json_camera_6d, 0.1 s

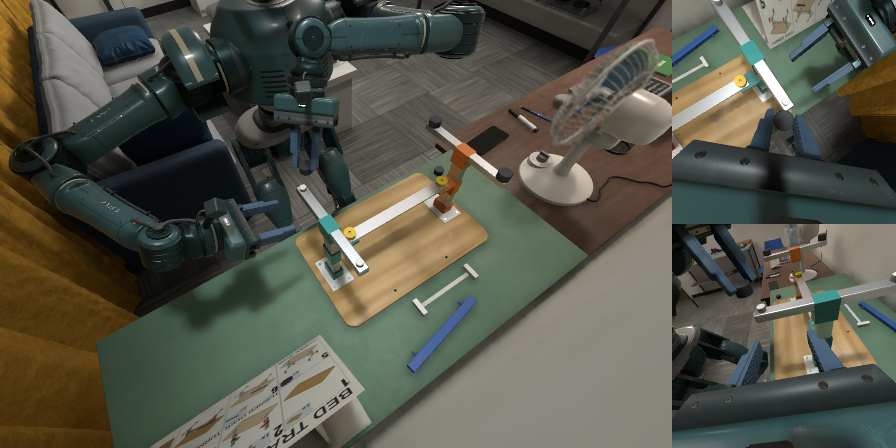R -109 -11 595, 80 -23 56, 54 69 -49, 62. L -60 -122 596, -7 89 45, -97 -16 17, 27. Base. Camera 697, -4 -55 -83
{"right": {"position": [-0.109, -0.011, 0.595], "rotation": [0.274, -0.689, -0.671, 0.540, 0.687, -0.485], "gripper": 0.062}, "left": {"position": [-0.060, -0.122, 0.596], "rotation": [-0.221, 0.427, -0.877, -0.973, -0.162, 0.166], "gripper": 0.027}, "base": [0.000, 0.000, 0.000]}

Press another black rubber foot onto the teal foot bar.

{"right": {"position": [-0.109, -0.011, 0.595], "rotation": [0.274, -0.689, -0.671, 0.540, 0.688, -0.485], "gripper": 0.062}, "left": {"position": [-0.059, -0.122, 0.596], "rotation": [-0.220, 0.427, -0.877, -0.973, -0.161, 0.166], "gripper": 0.000}, "base": [0.000, 0.000, 0.000]}
